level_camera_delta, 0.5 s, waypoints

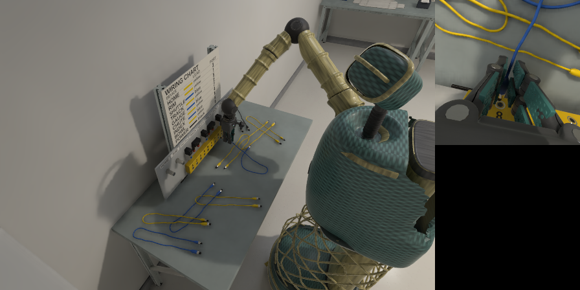R 16 1038 1106, -4 100 2, -51 0 -86, 13. Base. Camera 1109, -3 70 71, 100 5 0

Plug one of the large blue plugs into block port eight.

R490498500500500500488 B500500500
